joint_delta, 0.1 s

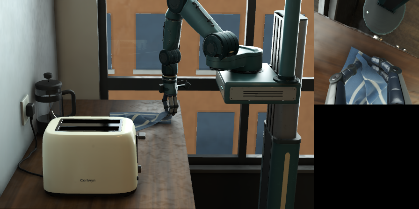R joints -42 89 46 127 2 7 -165, 337 -93 24, 0 0 -100, -44 90 0, 21, tips 0 -19 122, 10 16 123, -10 17 123. Torso joints 830. Camera 401 1898 724, -1 -95 -32, -100 1 1

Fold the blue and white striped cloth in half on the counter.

R500500500500500500500505t500498500i500503500m500503500
